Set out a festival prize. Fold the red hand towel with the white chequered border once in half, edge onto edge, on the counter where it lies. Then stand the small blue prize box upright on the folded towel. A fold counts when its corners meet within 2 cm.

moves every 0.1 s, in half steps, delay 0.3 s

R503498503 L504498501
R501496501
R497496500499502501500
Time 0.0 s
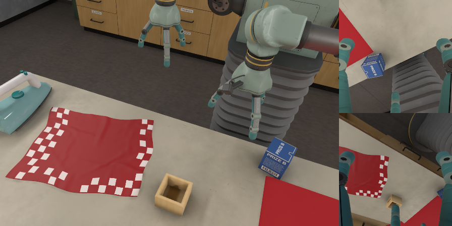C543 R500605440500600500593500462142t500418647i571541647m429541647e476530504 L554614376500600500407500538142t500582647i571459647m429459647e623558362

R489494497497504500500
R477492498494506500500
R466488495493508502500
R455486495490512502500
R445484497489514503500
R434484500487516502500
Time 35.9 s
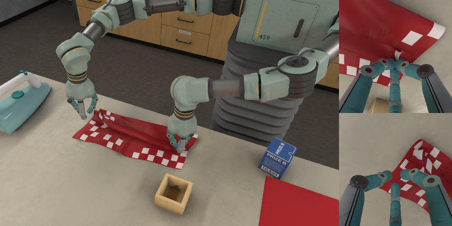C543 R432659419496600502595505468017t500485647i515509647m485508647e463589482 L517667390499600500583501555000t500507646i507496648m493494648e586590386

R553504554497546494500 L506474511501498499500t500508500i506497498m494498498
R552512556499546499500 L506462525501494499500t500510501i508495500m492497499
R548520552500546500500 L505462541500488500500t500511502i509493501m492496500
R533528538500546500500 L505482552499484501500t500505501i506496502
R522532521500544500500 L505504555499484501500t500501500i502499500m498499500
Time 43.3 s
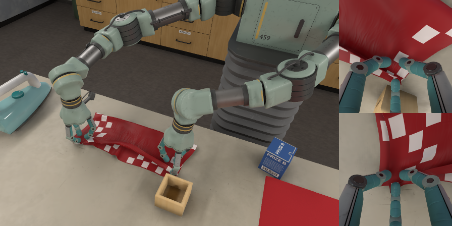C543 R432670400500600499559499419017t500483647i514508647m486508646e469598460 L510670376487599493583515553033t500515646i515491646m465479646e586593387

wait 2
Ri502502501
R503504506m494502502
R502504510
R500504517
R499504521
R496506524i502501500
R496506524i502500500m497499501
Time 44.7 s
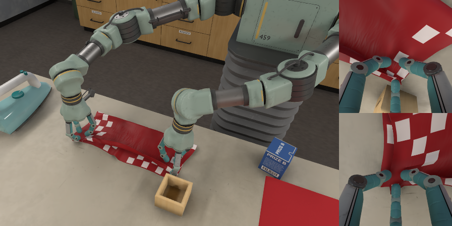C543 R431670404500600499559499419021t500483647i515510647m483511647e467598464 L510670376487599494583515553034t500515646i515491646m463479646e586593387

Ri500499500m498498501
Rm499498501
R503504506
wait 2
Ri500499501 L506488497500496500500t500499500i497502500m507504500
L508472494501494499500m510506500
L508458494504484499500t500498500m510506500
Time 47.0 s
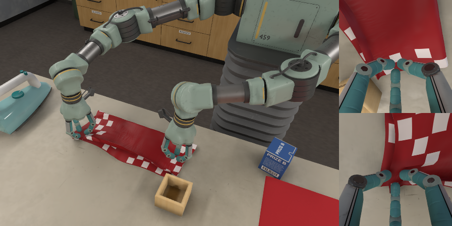C543 R430670405500600499559499419018t500483647i515508646m485508647e467597465 L513666379492600496530506595006t500511645i507496645m489494644e587591385

L495500462494500509500
R504504504 L494498458494500509500
L492496459493500510500
Ri500500501m499501502 L494498463493500510500i501499500
L497500475
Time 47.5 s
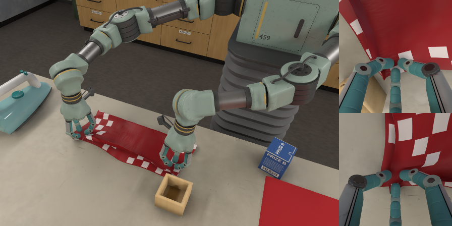C543 R430670405500600499559499419018t500483646i515508646m485509646e467598465 L512668373487599494529510595011t500514647i511494646m488493646e588594385

L500502486
L503504497
L504506504
L506506506
Rm499501501 L506506503
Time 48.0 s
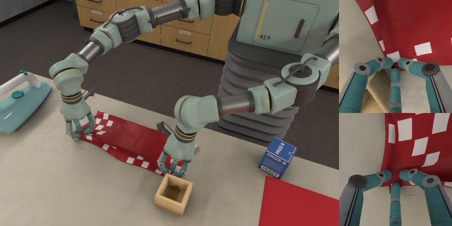C543 R430670405500600499559499419018t500483646i514508647m485509647e467597465 L510669366482598490528514595012t500514647i512493646m488493647e588595385

L507504501
Ri501500500 Lt500502501
Rm500501501 Lt500503501
hold
hold
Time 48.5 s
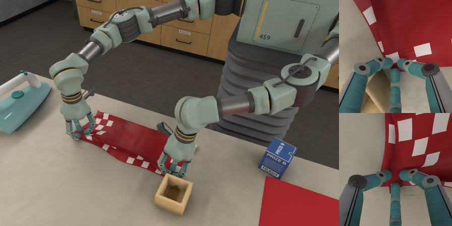C543 R430670406500600499559499419018t500483647i514509647m485509647e467598465 L510670366482598490528515595011t500512646i512493646m489493646e588596385

R506492506 Lt500504502m498501500
R509476508
R517460517 Lm498501501
R527450524m500499500 Lt500505502
R537454533m501499499
R545464540 Lt500505503
R549474544 Lm498500501
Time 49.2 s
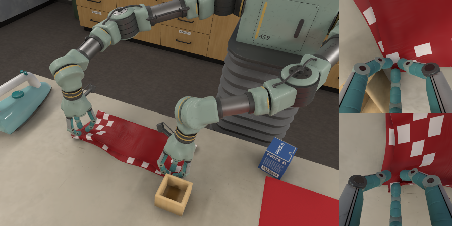C543 R432666407500600500559500419019t500483647i515508647m485510648e466596468 L510670366482598490528514595011t500513646i512493646m488493646e588595385

R552484544 L506504503
R543494536 Lm498499501
R533502526 Lt500506502
R519504515
hold
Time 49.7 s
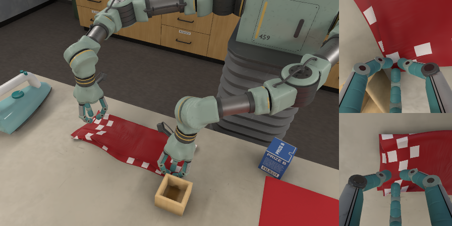C543 R441660416500600500559500419018t500483647i515508647m486509647e463592482 L510670366482598490528515595011t500513646i512493646m488494647e589595385

R504498504 Lt500506503
hold
hold
Lt500507503
hold
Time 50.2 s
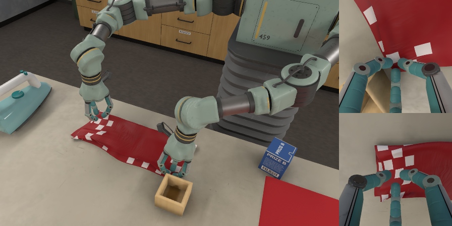C543 R444661419500600500559500419018t500483647i515508647m486509647e463591486 L510670366482598490528515595012t500513646i512493646m488494647e588595385

R501498499 Lm498499500
hold
R500498500
hold
R501498501 Lt500508503m500499501
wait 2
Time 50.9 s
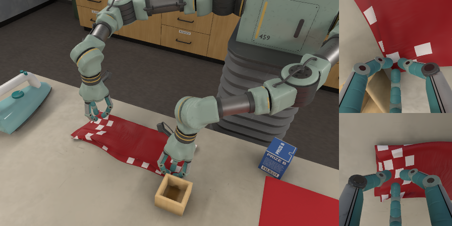C543 R444661418500600500559500419018t500483647i515508647m486509647e463591486 L510670366482598490528515595013t500513646i512493646m487493647e588595385

R506512506
R507528510
R509538514 Lt500508503
R506536514 Lm501500500
R504530510
R504524507
R506514503e500502492 Lm500500499
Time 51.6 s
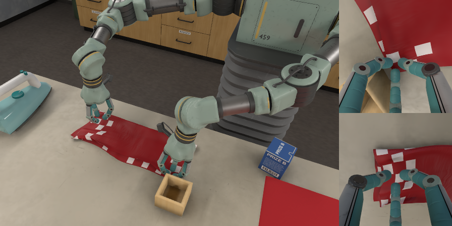C543 R444665420500600500559500419018t500483647i515508647m486509647e463593487 L510669366482598490528515595013t500514646i512493646m487492647e588595385

R504508504
R504504510 Lt500508503
R505504518
R505504527
R503504531
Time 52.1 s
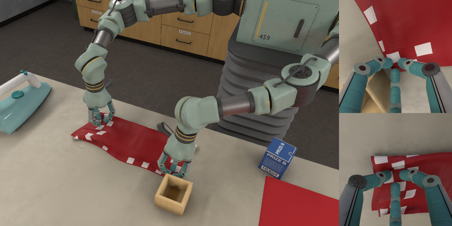C543 R445670421500600500559500419017t500483646i515508646m486508646e464594487 L510669366482598490528515595012t500514646i512493646m488493646e588595385

R503504531t500498501m499500500
R503504525
R502504518
hold
R502504507t500497502m499499501
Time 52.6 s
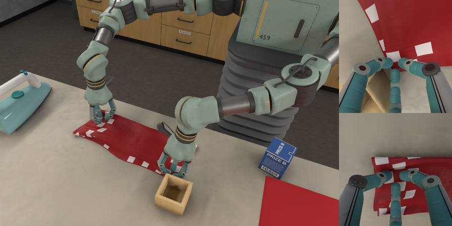C543 R445670425500600499559499419017t500484646i514509646m486509646e463593491 L510669366482598490528515595012t500514646i512493646m488492646e588595385

Ri502499501
hold
Rt500496501i502499501
Ri502499501
Rt500496501
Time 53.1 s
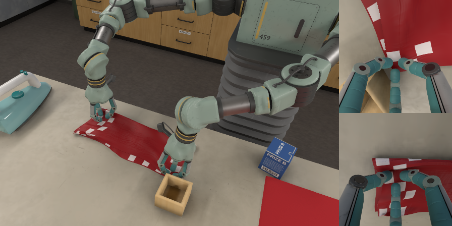C543 R445670427500600499559499419017t500484646i514509646m485509647e463592493 L510669366482598490528515595012t500514647i512493646m488492646e588595385

Ri503499501m499498500
R501496504
R500484503 Lt500507502
R501472504
R504464504t500500501i500499500m501501500 Lt500507503
R507470510t500502500i499500500
R509482514t500502499i498501499
R509498517
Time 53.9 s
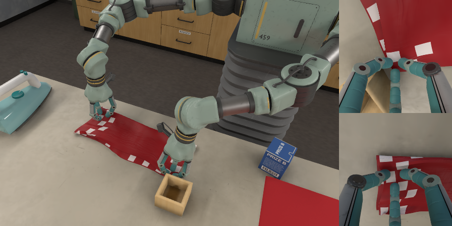C543 R445668427500600500559500419021t500481647i517508647m484507647e463591493 L510670366482598490528515595012t500514646i512493646m488492646e588596385

R510510515 Lt500506503
R509514514
R507514515
R509510517
R507508518
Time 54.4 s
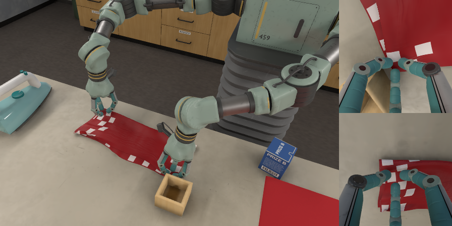C543 R446666430500600500559500419018t500483647i515509646m485508647e463589497 L510670366482598490528515595012t500514646i512493646m488492646e588595385

R509504520
R509504520
R509500517
R509500514
Lt500506503
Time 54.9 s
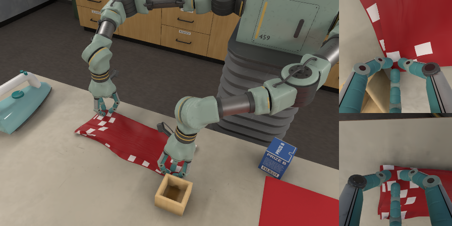C543 R447669433500600500559500419018t500483647i515509646m485508647e464589499 L510670366482598490528514595012t500514646i512493646m488492646e588595385

R504498504
hold
hold
R501500499
R501504499
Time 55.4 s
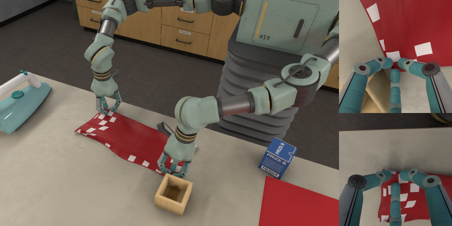C543 R448669436500600500559500419018t500483647i514509646m485508647e464588502 L510670366482598490528514595012t500513646i512493646m488492646e588595385

R501508499
R501508499
hold
R501502501
R501492501
R500478497m499501501 Lt500506502
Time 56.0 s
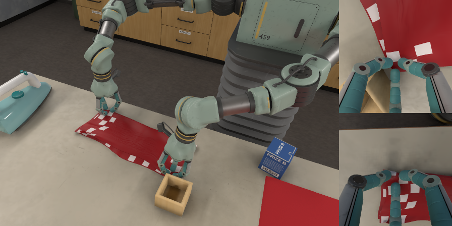C543 R448670435500600500559500419017t500483646i514508646m486508646e464589501 L510669366482598490528515595012t500513647i512493646m488492646e588595385

R494462483i501500501
R487452468m499500500
R475454445
R466462428
R459474416
R459484416
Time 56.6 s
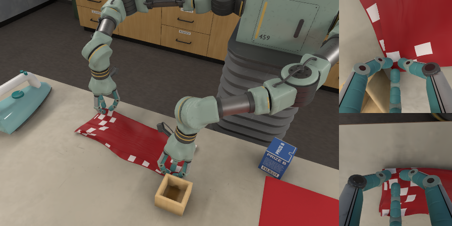C543 R447665433500600500559500419019t500483646i515509647m485509647e463588500 L510670366482598490528514595012t500514646i512493646m488492646e588596385

R465492427
R474494444 Lt500506503
R487496468
hold
hold
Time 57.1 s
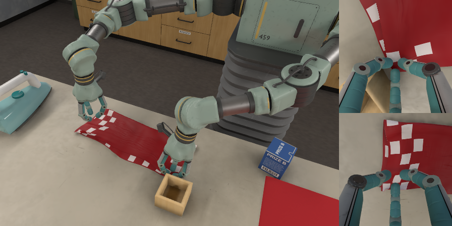C543 R438660416501600500559499419019t500483646i515509647m485508647e463592482 L510670366482598490528514595012t500514646i512493646m488492646e588595385

hold
R500480503 L506494503t500511502i504498500m496498500
R500462506 L506482503t500522502i511494500m489494500
R500438511 L517464503504498501500t500532500i518490500m482490500
R500424520 L530446504506498503500t500537497i523487501m477487501
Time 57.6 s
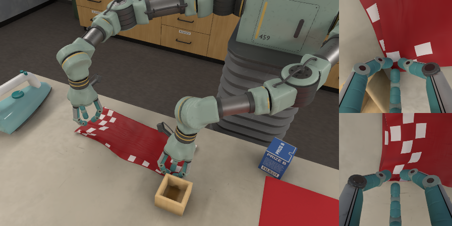C543 R436660412500600500559500419019t500483646i515509647m485508647e464592477 L510670366482598490528514595012t500514646i512493646m488492646e588595385

R499416530 L548424502509498506500t500524497i525486500m475486500
R496416538 L562412505510498504500t500518499i525485500m475486500
R496420544 L576408504513496504500t500512501i522487500m478487500
R495424548 L586414506513496504500e588464438
R492434548 L596426507513496504500i508495499e602472440
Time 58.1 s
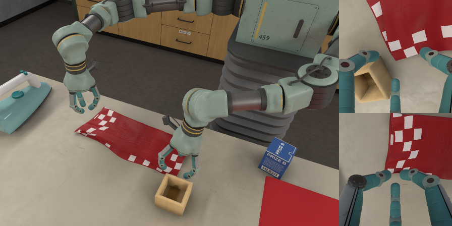C543 R435646415500600500559500419019t500483646i515509647m485508647e463587481 L515660366481598494527512596081t500556645i538478647m462478647e595590378

R494442547 L605436507513496504500i503498499
R496454538 L610448507514496503500
R498462531 L615458508514496503500
R499472524 L618466508513498504500
R499480518 L619474507513498504500m499500500
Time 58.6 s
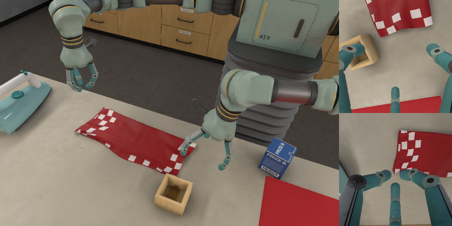C543 R433632425500600500559500419019t500483646i515509647m485508647e462580489 L535643368477597502524504597115t500566647i557467647m444467647e616581363

R500488511 L620480508513498504500
R501492504 L620484508514496503500
L620490508514496503500
L620494508514496503500
L622500506513498504500
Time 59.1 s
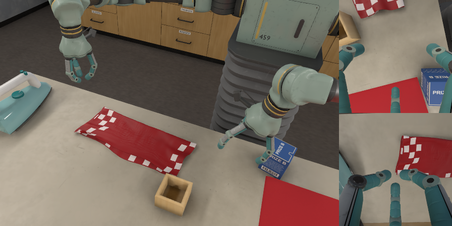C543 R432627429500600500559500419019t500483646i515509647m485508647e462578493 L560637369474596511522495598116t500566647i557467646m443467647e643579355

L620506508513498504500e622524521
L613510507513498501500
L602510507511498503500
L584512506510498501500
L565510505507498501500
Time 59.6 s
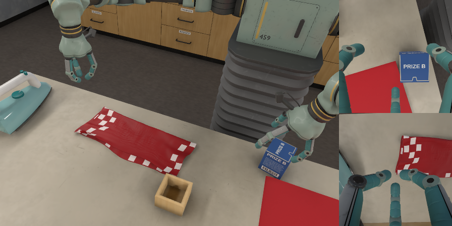C543 R432627429500600500559500419019t500483646i515509647m485508647e462577493 L586637371471594519519486597116t500566647i557467646m443467647e672582357

L540506505
hold
hold
L503498500
hold
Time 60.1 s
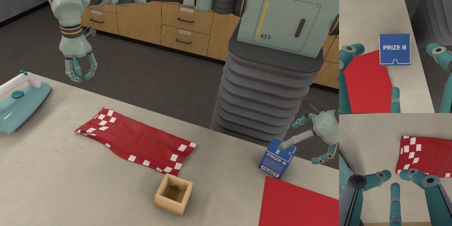C543 R432627429500600500559500419019t500483646i515509647m485508647e462577493 L601639372469592524518481596116t500566647i557467646m443467647e689585362

hold
hold
R504496504
R504494504
hold
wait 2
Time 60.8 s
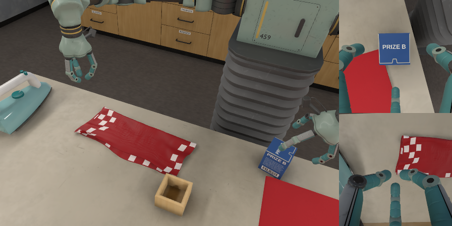C543 R432627429500600500559500419019t500483646i515509647m485508647e462577493 L601639372470592524518481596116t500566647i557467646m443467647e690585362

L501514501501498501500t500497500i498502500m502501500
L500532500t500494501i493504501m506504501
L500552500500496500500t500498500i498501500m502501500
L501560499t500495501i492505501m507504501
L503566500t500488500i483510500m516509500
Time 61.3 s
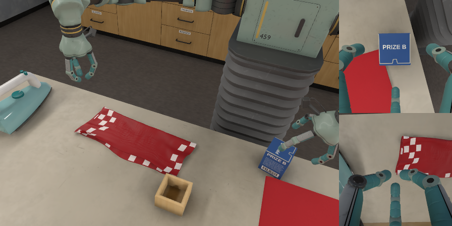C543 R433627430500600500559500419019t500483646i515509647m485508647e462577494 L601640372469592525518480596114t500565647i556468646m444467647e690585363

L503564500t500499500i498501500m502501500
L501554501t500505499i507496499m494497499
L503542503i512493499m490494499
L503524503i507496499
hold
